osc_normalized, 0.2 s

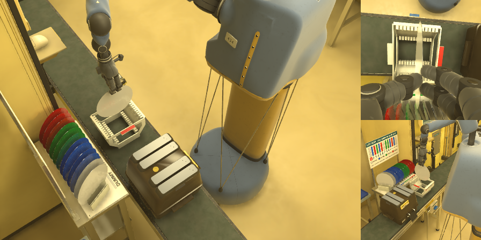R 561 -389 367, 2 10 -99, 18 98 10, 0, tips 0 -9 176, 15 9 177, -15 9 177. Base. Camera 1188 581 1811, -41 -36 -84, -68 73 2

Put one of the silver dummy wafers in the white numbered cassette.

[-0.006, -0.001, -0.165, 0.002, 0.004, 0.001, 1.00, 0.000, 0.000, 0.000, 0.000, 0.000, 0.000, 0.000, 0.000, 0.000, 0.000, 0.000, -0.001]
